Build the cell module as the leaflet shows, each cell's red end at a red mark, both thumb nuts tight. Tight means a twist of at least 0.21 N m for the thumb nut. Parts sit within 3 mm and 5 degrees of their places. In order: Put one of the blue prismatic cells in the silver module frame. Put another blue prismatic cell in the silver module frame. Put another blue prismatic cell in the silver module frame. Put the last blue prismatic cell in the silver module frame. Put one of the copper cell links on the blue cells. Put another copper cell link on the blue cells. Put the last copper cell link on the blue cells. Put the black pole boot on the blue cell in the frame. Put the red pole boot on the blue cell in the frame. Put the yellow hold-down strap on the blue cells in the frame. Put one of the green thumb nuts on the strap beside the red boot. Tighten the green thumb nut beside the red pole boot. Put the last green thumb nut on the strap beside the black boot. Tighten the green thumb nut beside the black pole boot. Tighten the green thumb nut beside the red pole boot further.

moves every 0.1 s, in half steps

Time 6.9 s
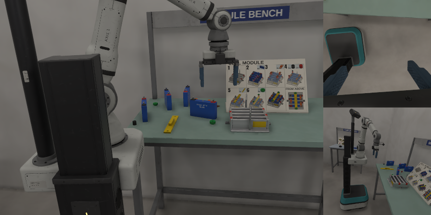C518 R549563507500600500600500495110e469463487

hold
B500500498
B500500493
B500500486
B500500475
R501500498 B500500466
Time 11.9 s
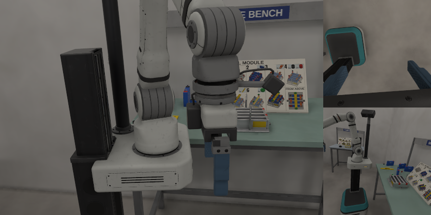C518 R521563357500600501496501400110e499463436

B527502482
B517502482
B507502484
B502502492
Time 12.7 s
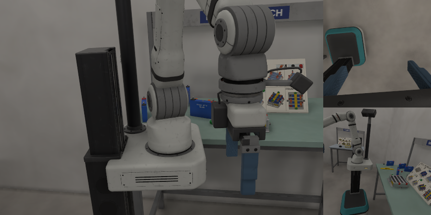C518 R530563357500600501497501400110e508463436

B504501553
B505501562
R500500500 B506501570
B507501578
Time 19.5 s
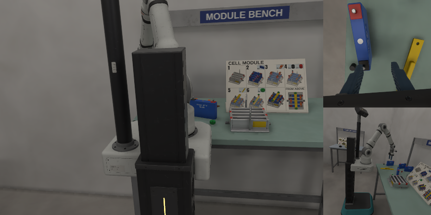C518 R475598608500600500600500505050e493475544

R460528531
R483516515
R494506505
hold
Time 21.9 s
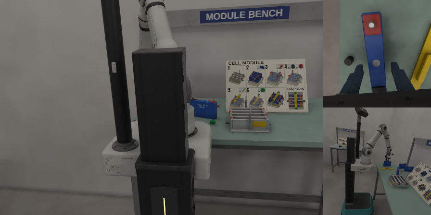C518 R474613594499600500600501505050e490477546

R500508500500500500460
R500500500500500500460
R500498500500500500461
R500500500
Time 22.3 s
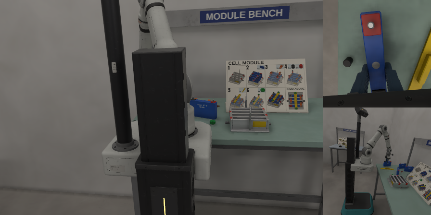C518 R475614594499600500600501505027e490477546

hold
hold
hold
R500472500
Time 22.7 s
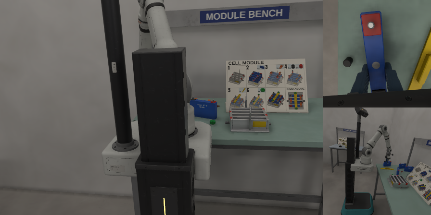C518 R475614593500600499600501505027e490477546

R507446497500502500500
R533430487503516499500
R566428470503530499500
R596446459502542501500
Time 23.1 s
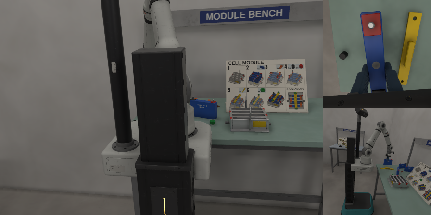C518 R484601590499600500599501489027e496470536

R615468453500550500500
R622480450500554500500
R622482450501556498500
R620484452501556498500
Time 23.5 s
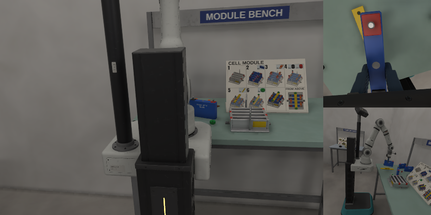C518 R510597579499600500587501450027e507465524

R622484457501556498500
R626482465501556498500
R630482470500556500500
R632482477500556500500
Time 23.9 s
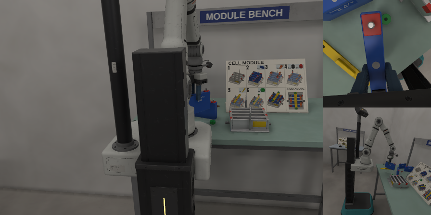C518 R537595572498600500559501419027e516463518

R632482484501556498500
R632482491499556497500
R632482499499556497500
R634484502501556498500
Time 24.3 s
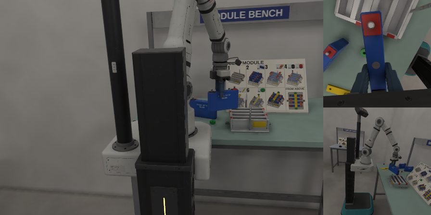C518 R566592570498600500520500402027e526465519

R634486502501554498500
R624494503499550497500
R607506503501544496500
R571522503502530497500
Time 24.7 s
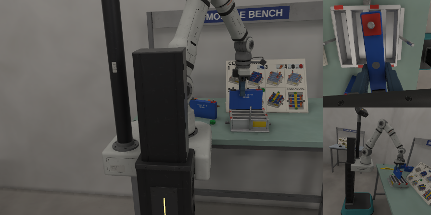C518 R590593571499600500485500401027e540470523

R535532502501514498500
R511520502
R502504501
hold
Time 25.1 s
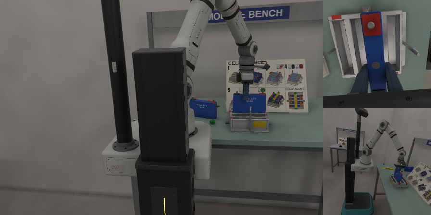C518 R593597571499600501482500402027e545473526

hold
hold
R500498500
R498502499500502500500
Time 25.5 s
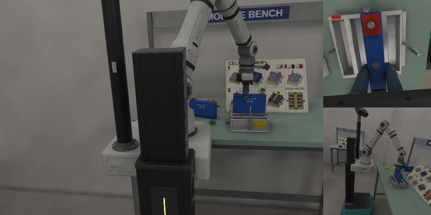C518 R593598571499600501482500402027e545473526

R497504498501502503500
R498504499
R498504499
R498504499
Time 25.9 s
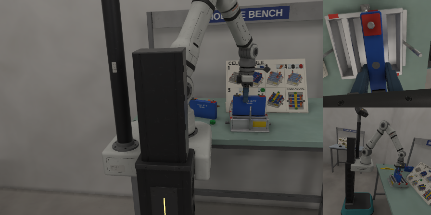C518 R592600571498600501481500402027e546474527

R499502497
R501500498
R503500499
R500500500499500497500
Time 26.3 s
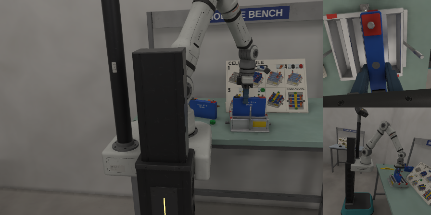C518 R593602571498600501481500402027e547475527

R500500500
R498500499
R498502499499500497500
R498502499
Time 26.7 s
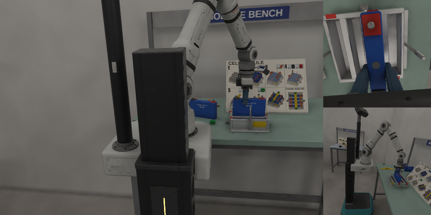C518 R592603571499600501481500402027e547475528

R498502499499500497500
R500504500
R500504500
R500504500
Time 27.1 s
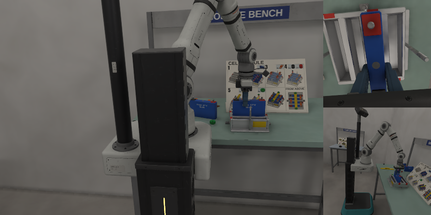C518 R592605571500600500481500402027e548476529

R498504499
R498506499
R500506500
R500506500
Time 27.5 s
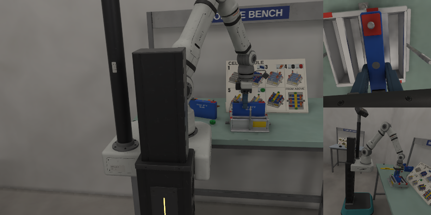C518 R592608571500600500481500402027e549477530

R501504498
R501504498
R498506499
R498506499
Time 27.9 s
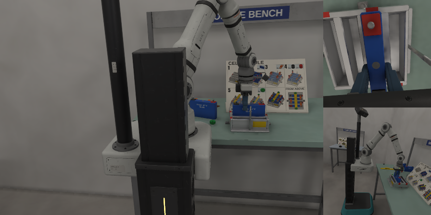C518 R592610571500600500481500402027e550478531

R498506499
R500504500
R500504500
R498504499
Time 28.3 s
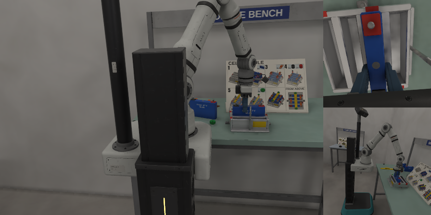C518 R592612571500600501481500402027e551480532

R499502497
hold
hold
R500494500
hold
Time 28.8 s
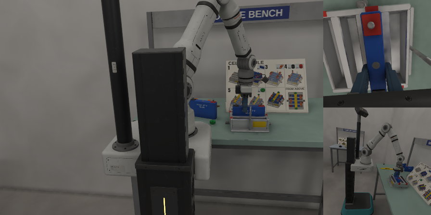C518 R592612571500600500481500402027e551480532

hold
hold
R500500500500500500515
R500500500500500500504
hold
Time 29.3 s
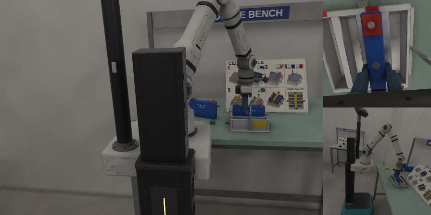C518 R592612571500600501481500402030e551480532

hold
hold
R499484497
R501460498
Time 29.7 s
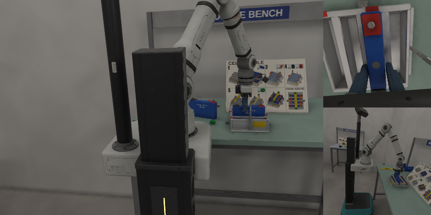C518 R592611571500600500481500402031e551479532

R498436499
R495420504501498498500
R478432521500486500500
R454456542500474500519
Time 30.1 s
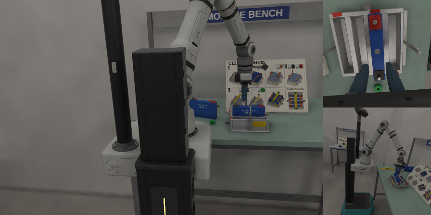C518 R591598572500600501483501401031e543473526

R431482565500462500500
R417496579500452500500
R409500583500446500500
R406500584499446502500
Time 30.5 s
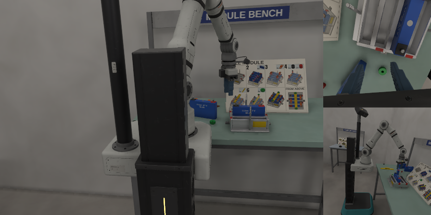C518 R573594588501600501519500402050e535472532

R406500584499446502500
R409500586502446501500
R408500587502446501500
R408500587500446500500
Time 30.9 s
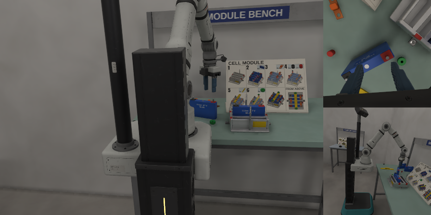C518 R554594606500600500556500417050e527475541

R408500587500446500500
R409500586501446503500
R411500584501446503500
R408500585502446501500
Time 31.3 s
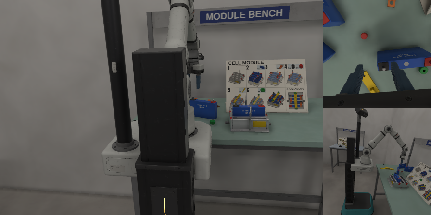C518 R534594625500600500584500446050e519480552

R407502586502446501500
R409502586500446500500
R411502584500448500500
R410502581502448501500
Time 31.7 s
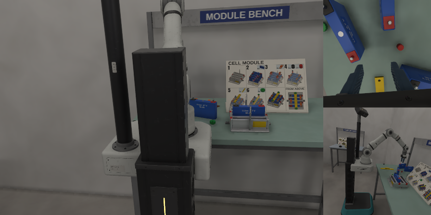C518 R514594643500600499599500484050e510489563

R424508569502456501500
R445518552502468501500
R470530530502482501500
R488540511
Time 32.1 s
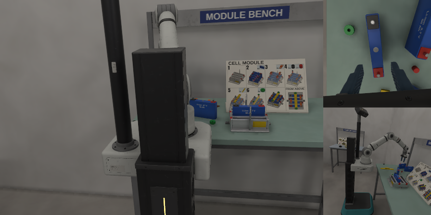C518 R502598655500600500600500509050e504499572

R497532501
R501514498500500500500
hold
hold
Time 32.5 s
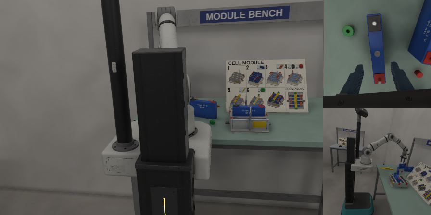C518 R502602655500600500600500510050e504501573

R502524501
R504546505
R502556504
R502548501502500501460
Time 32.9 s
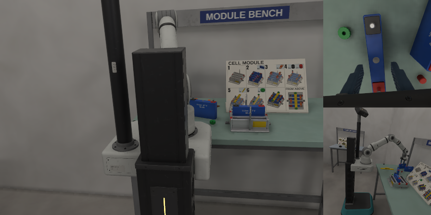C518 R502610656500600500600500510050e504505576

R499530497502500501460
R500510500500500500460
R500500500500500500463
R500500500
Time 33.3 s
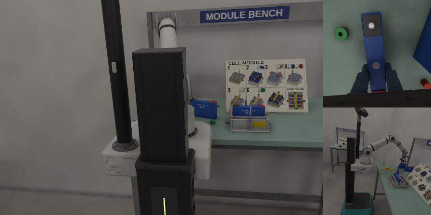C518 R502614655500600500600500510027e505507577

hold
hold
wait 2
R500472500
R500440500
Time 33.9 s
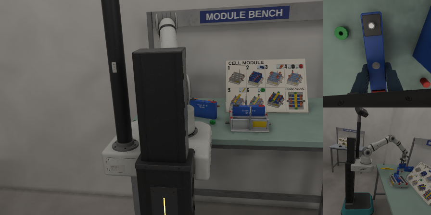C518 R502612655499600499600501510027e505506576

R500398500
R501370496
R506366492503506499500
R517382482503512499500
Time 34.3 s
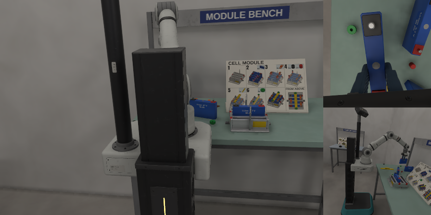C518 R503587654500600500600500507027e505496569

R541416458502524501500
R566448432500538500500
R582472413500548500500
R586484406500550500500
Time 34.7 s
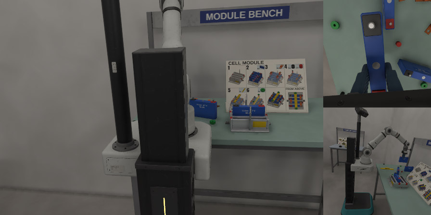C518 R517578639499600500597501477027e510483557

R588490403500552500500
R590490404501552498500
R590488404501552498500
R588488403500552500500
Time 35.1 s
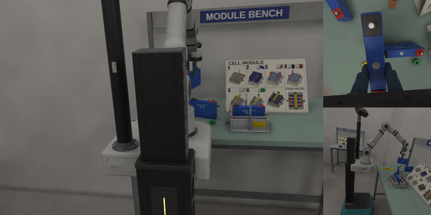C518 R536577619500600500581500442027e517473542

R587490405500552500500
R589492406501552498500
R588492403501554498500
R590492401500554500500
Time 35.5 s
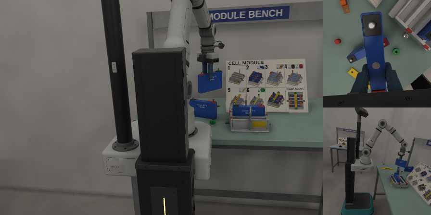C518 R555576598500600501552501415027e523468528

R590490401500552500500
R590488404501552498500
R590488404499552497500
R590490404498552499500
